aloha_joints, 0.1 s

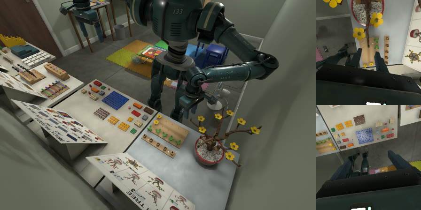R joints -24 138 32 108 -49 77 -143, 408 -266 455, 0 0 -100, 0 -100 0, 110. L joints 60 65 -66 114 72 -94 117, 411 323 238, 3 10 -99, 95 -32 0, 38. Torso joints 492. Base. Camera 839 421 779, -54 -36 -76, -56 83 1
[1.047, 1.140, -1.149, 1.983, 1.262, -1.646, 2.039, 0.35, -0.419, 2.401, 0.565, 1.882, -0.859, 1.349, -2.502, 1.00, 0.492, 0.000, 0.000, 0.000]

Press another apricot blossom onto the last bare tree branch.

[0.990, 1.001, -1.185, 1.950, 1.193, -1.613, 2.167, 0.35, -0.419, 2.401, 0.565, 1.882, -0.858, 1.349, -2.502, 1.00, 0.492, 0.000, 0.000, 0.000]
